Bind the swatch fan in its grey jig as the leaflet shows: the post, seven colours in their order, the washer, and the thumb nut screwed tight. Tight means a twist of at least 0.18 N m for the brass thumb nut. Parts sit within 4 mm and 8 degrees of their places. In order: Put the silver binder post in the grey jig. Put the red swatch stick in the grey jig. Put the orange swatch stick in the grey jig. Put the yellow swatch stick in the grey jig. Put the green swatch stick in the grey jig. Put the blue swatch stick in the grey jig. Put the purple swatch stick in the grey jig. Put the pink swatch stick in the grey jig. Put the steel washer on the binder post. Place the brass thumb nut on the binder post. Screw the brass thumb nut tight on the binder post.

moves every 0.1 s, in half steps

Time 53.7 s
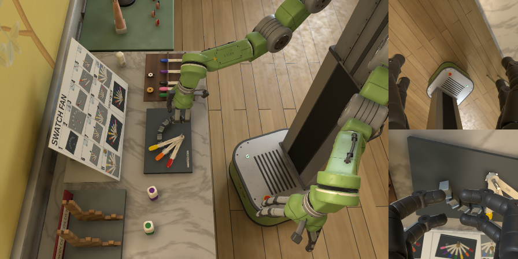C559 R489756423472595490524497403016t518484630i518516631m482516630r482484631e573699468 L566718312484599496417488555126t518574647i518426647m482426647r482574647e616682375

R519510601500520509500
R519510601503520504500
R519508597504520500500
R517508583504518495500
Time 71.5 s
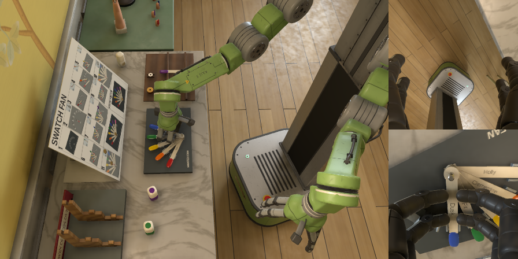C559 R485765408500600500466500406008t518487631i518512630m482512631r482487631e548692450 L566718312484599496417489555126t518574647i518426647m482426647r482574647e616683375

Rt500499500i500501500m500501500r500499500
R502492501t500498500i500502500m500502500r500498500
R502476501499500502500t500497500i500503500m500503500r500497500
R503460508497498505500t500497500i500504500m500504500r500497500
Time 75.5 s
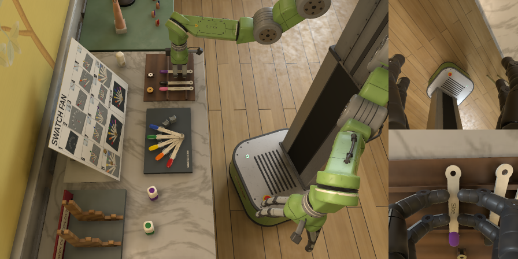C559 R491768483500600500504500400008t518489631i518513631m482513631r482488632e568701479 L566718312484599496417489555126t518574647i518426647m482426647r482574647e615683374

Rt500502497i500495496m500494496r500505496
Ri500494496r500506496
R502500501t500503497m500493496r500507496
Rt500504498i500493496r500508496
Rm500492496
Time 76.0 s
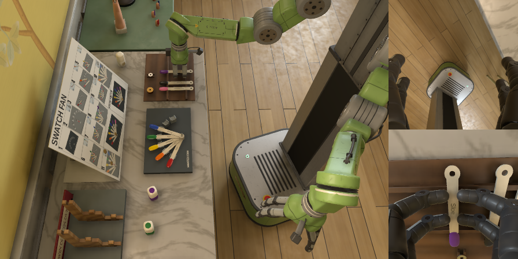C559 R491768483500600500504500400009t518488630i518512630m482512631r482488631e568701479 L565718312484599496417489555126t518574647i518426647m482426647r482574647e615683374

Rt500505497i500492495m500491495r500509495
R502496501i500491495m500490495r500510495
R502484501t500506496i500490494m500489494r500511494
R500468500i500489494r500512493
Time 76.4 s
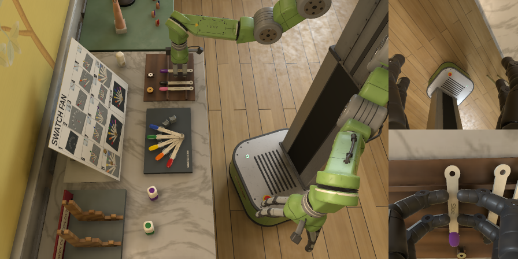C559 R491766483500600500504500400008t518488630i518512630m482512631r482488631e568701479 L565718312484599496417489555126t518574647i518426647m482426647r482574647e615683374

R502448492500508509500
R501434478500516520500
R500440453499520526500
R498452428496524527500
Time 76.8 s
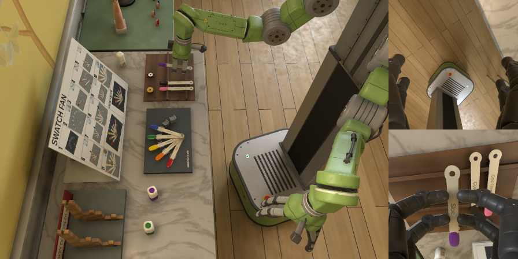C559 R491755478488599501494500400008t518488630i518512630m482512631r482488631e575701478 L565718312484599496417489555126t518574647i518426647m482426647r482574647e616683374

R498470411493528525500
R495484401488528521500
R494494395486528516500
R494496395484530510500
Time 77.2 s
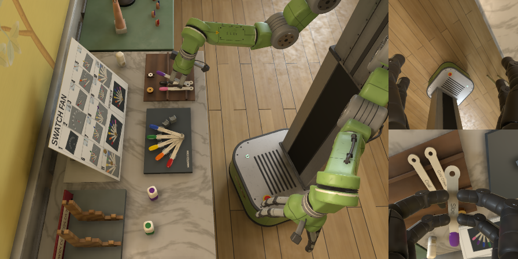C559 R489751455472596498472490405008t518488630i518512630m482512631r482488631e580703475 L566718312484599496417489555126t518574647i518426647m482426647r482574647e615683374

R494498394485530504500
R494500394490530498500
R494502394495530491500
R493502393497530488500
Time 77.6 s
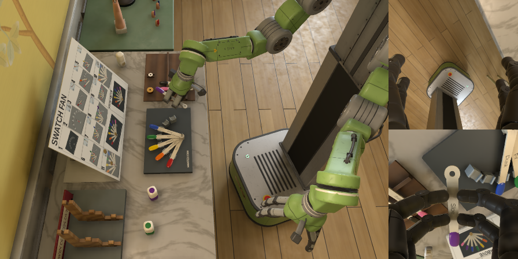C559 R488751432475597499450487414008t518488630i518512630m482512631r482488631e573703469 L566718312484599496417489555126t518574647i518426647m482426647r482574647e615683374

R494504395502528486500
R495508403508526484500
R497514426509522485500
R499518449508516488500
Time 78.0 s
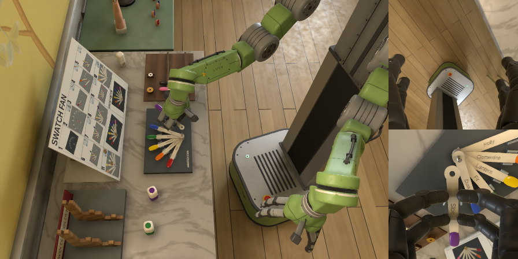C559 R487754414486599509435498424008t518488630i518512630m482512631r482488631e559697455 L565718312484599496417489555126t518574647i518426647m482426647r482574647e616683375

R501520474503508493500
R502518492
R502512501
hold
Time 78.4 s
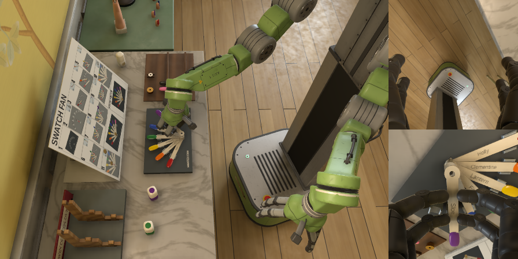C559 R487758411489599510433500426008t518488630i518512630m482512631r482488631e555695452 L566718312484599496417489555126t518574647i518426647m482426647r482574647e616683375

hold
hold
hold
hold
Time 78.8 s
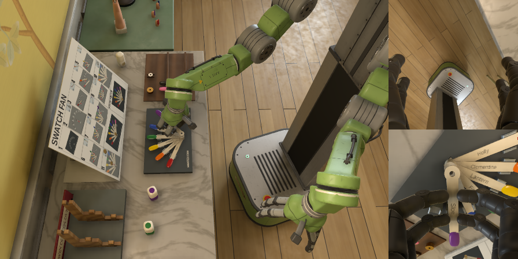C559 R487758411488599510433500426008t518488630i518512630m482512631r482488631e555695452 L566718312484599496417489555126t518574647i518426647m482426647r482574647e616683375

R502498505
hold
hold
hold
R501502503
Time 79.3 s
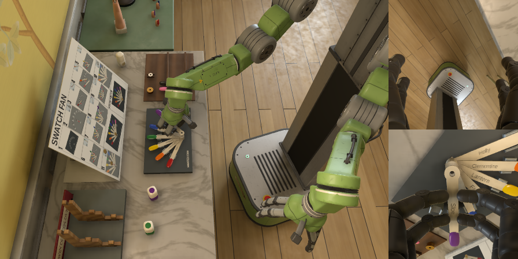C559 R487758412488599510433500426008t518488630i518512630m482512631r482488631e556695452 L566718312484599496417489555126t518574647i518426647m482426647r482574647e616683375

R501504503500502500500
R501504503
R501506503
R503508504
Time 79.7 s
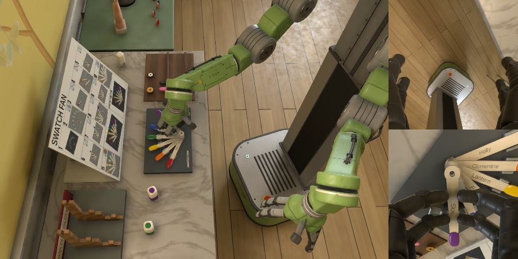C559 R486759412489599510433500426008t518488630i518512630m482512631r482488631e556696452 L566718312484599496417489555126t518574647i518426647m482426647r482574647e616683375

R504508502
R502508501
R502508501
R501510503
